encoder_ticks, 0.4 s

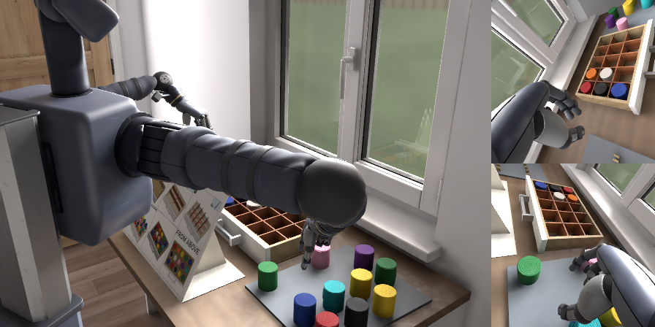R joints 67 103 -101 120 111 -24 -26, 344 -377 128, -9 24 -97, 92 39 2, 38, tips 12 10 124, 21 80 125, 7 45 63, -10 43 56, -22 41 51. L joints 77 35 -70 64 106 -67 -50, 654 158 243, 2 -9 -100, -31 95 -9, 16, tips 15 -31 125, 24 -62 125, 7 -63 125, -10 -40 66, -21 -39 60. Torso joints 718. Camera -529 -745 753, 79 48 -38, 51 -86 -2
2815,3222,895,3415,3314,1771,1756,38,12,10,124,21,80,125,7,45,63,-10,43,56,-22,41,51,2922,2446,1251,2777,3258,1283,1476,16,15,-31,125,24,-62,125,7,-63,125,-10,-40,66,-21,-39,60,718

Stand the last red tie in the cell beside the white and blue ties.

2912,3358,784,3351,3527,1646,1425,38,12,9,124,21,80,125,7,45,62,-11,43,56,-21,40,52,2921,2447,1250,2778,3257,1285,1475,16,15,-32,125,24,-62,125,7,-64,125,-10,-40,66,-21,-39,60,719
